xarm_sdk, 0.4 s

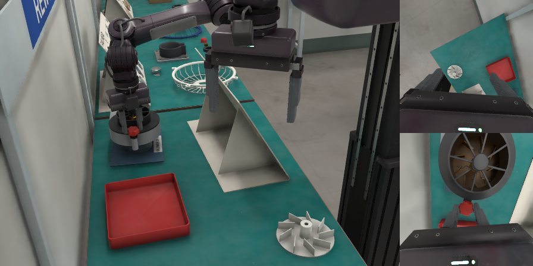R 492 -315 907, 0 -1 -100, -99 -17 0, 34. L 344 236 1208, 0 0 -100, 82 -57 0, 110. Base. Camera 562 795 1514, -20 -84 -50, -97 26 -4
right.set_servo_cartesian([491.9, -315.1, 906.9, 179.8, -0.3, -80.4])
right.set_gripper_position(259)
left.set_servo_cartesian([344.0, 235.7, 1207.9, 180.0, 0.0, 55.0])
left.set_gripper_position(850)
base.move(0.0, 0.0, 0.0)

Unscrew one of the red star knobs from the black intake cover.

right.set_servo_cartesian([494.0, -311.9, 906.8, 180.2, 0.2, -31.2])
right.set_gripper_position(0)
left.set_servo_cartesian([344.3, 235.9, 1207.9, 179.9, 0.0, 55.0])
base.move(-0.2, 0.2, 0.0)
